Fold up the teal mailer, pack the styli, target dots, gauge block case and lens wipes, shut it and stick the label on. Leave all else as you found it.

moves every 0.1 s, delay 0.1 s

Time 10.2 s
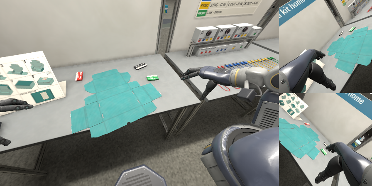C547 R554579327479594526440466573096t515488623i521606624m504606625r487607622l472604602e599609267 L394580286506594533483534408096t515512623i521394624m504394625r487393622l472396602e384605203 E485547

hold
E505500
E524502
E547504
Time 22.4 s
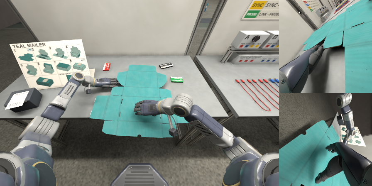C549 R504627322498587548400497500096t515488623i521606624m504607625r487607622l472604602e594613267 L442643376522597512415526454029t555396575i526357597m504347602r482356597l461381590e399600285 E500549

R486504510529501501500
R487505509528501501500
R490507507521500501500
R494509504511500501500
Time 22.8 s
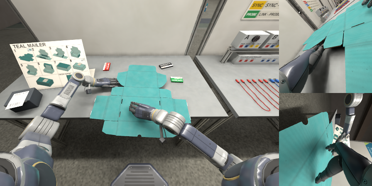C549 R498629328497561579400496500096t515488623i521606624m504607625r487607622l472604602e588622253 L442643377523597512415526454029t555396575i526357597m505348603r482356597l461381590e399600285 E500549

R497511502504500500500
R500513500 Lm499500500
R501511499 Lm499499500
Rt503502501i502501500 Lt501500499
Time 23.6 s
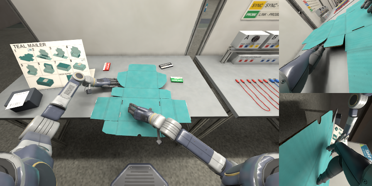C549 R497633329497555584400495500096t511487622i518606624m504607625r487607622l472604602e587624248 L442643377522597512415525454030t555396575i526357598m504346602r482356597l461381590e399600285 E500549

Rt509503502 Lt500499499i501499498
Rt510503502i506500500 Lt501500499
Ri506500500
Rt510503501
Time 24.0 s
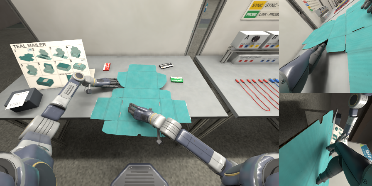C549 R497633329497555584400495500096t513487623i519606624m504607625r487607622l472604602e587624248 L442643377522597512415525454028t556396574i527358598m504346602r482356597l461380589e399600285 E500549

Ri506500500 Lt500500501l499497497
Rt510504501 L503498503503502500500i499498498
Rt510504502i506499501 L507498510508505502500
L511498515511507504500i499497497l499498497
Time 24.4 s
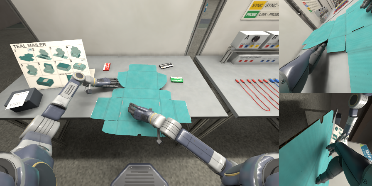C549 R497632329498555584400496500096t514486622i520606624m504607625r487607622l472604602e587624248 L442643378522596515414526457029t556396574i527358599m504346602r482356597l460379587e399600286 E500549

L512498516512508505500i500496496e509495511
Rt509506502 L511498515512507505500i500496495e508495510
Rt509507502 L511496515512505505500i501497496m500499499l500497496e507496510
Ri505500500 L513495513509505504500i501500500m501499498l500497496
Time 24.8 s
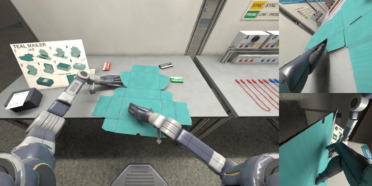C549 R497632329498555584400496500096t515485622i521606624m504607625r487607622l472604602e587624248 L446642386517594529408526471030t556396575i526355595m504347603r482356597l460379588e403599290 E500549

Rt509508503 L516495510504504502500i501501500
Rt509509503 L515486508502506499500
L510470506502510497500m500498497
Rt509510503 L505459503503512496500i500501500m500498497
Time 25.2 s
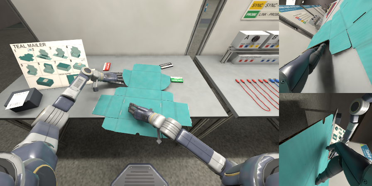C549 R497632329498555584400496500096t515485622i521605624m504607625r487607622l472604602e587624248 L452638390520592534406527481028t556396575i527358599m505349604r482356597l461378587e407596294 E500549

Rt509511503 L503455499504514497500i500501500
R500508499498499500500i506501499 L502456494504514497500i500497496m499498497
R500508499t511512503 L502458487504513496500m499497497e494484504
L502461480504512497500m500496497e488490497
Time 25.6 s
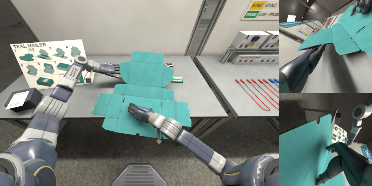C549 R497632329498554584400495500096t513485622i520605624m504607625r487607622l472604602e587624248 L453619390531589534405532501027t557397575i526361603m504349604r482356597l461378587e408588300 E500549

Ri507502499 L502464474504512498500t497498499i501494493m500497497e486496493
Rt513511503i508502499 L503470468503512498500i501493491m500499499e485502488
L503476463503511498500i502493490m500501501e483506485
Rt513510503 L503483459503510499500t494497499i503493490e482510481
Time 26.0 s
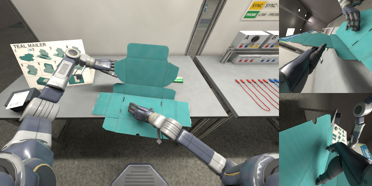C549 R497631329498554584400495501096t513485622i520605624m504607625r487607622l472604602e587624248 L454605378539585534408534520029t559397574i524361602m504346601r482356597l461378587e402586297 E500549

Rt513508502i508503499 L502490456502509500500i504493490
Rt514507502 L501496455500506500500t494498500i505493490
Rt513506501i508503499 L500502456500503500500i505495491
L499507457i505496491e487521469
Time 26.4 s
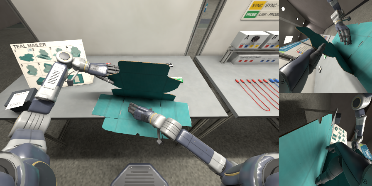C549 R497632329497554584400495500096t515486622i522606624m504607625r487607622l472604602e587624248 L454602360543584533411534530029t556396574i525357598m504347602r482356597l461378587e394593287 E500549

Rt512505501 L499510458t496499500i504499495e489520468
Rt511504501i504501500 L498511462497500501500i504496492e493517472
Rt510504501i504500500 L497512469494499504500t497499500i503498498
Rt509504501i503500500 L497512474493499507500t497499500
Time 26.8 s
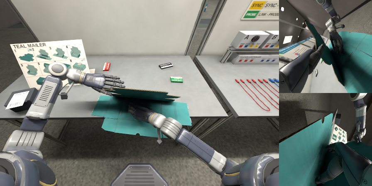C549 R497632329497554584400495499096t516486622i523607624m504607625r487607622l472604602e588624249 L453607343542585531410533529030t553395574i527354590m504347602r482356597l461378587e390602273 E500549

Rt508505501 L497511475492499507500t497499501i503501502
Ri503500500 L498508481494499506500t499500501i503501502
Rt507505501i503500500 L499504491t501501501i503501502
Rt506505501i502499500 Lt503501500i502501502
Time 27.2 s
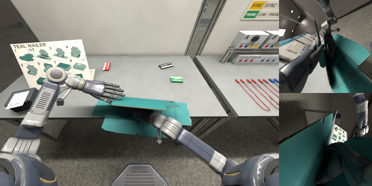C549 R497632329497555584400495499096t515487622i523607624m504607625r487607622l472604602e588623249 L452611334533591524407528524029t551395575i528354592m504347602r482356597l461378587e388604268 E500549

Rt506504501 Lt503501500i502501502
Rt505504501i502498501 Lt503501500i501501502
Rt505503500 Li501501503l499499498
Ri503498501 Lt502500499i501502503l499498497
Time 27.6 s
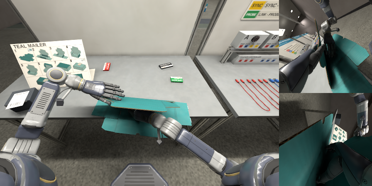C549 R497632329497555584400495499096t513489622i521607624m504607625r487607622l472604602e588624249 L452611334533591524407528524031t555396575i528354593m504347602r482356597l460378586e388604267 E500549

hold
Ri503498500
L500501501t501500500i500503503
L500502501
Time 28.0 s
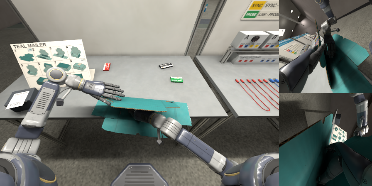C549 R497632329496555584400495499096t513490622i521607624m504607625r487607622l472604602e588623249 L452611334534591524407528524031t558396574i528355594m504347602r482356597l460378587e388604267 E500549

Lt498499500
Ri502495502 Li501502503
Ri502493503 Lt496499501i501503504
Ri502492503
Ri502491503 Lt499500501
